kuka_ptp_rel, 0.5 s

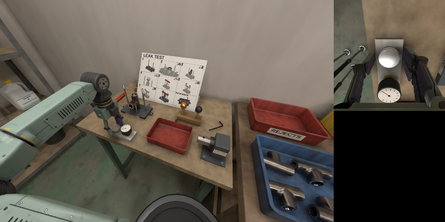R joints -99 102 82 104 76 95 -86, 566 346 37, 0 0 -100, 98 -19 0, 58. Torso joints 606. Base. Head 11 41. Camera 238 17 483, 74 15 -66, 20 -98 0

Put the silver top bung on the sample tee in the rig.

PTP_REL {A1 0.00, A2 -0.02, A3 0.05, A4 0.01, A5 0.04, A6 -0.04, A7 0.01}
GRIP(17.9)
